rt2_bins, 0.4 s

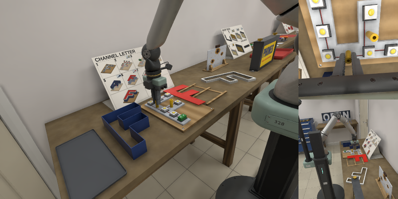R 232 -447 832, 0 0 -100, 0 100 0, 14. Camera 608 34 1148, -51 -73 -44, -78 62 -12

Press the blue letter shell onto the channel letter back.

0 128 128 130 129 128 128 175
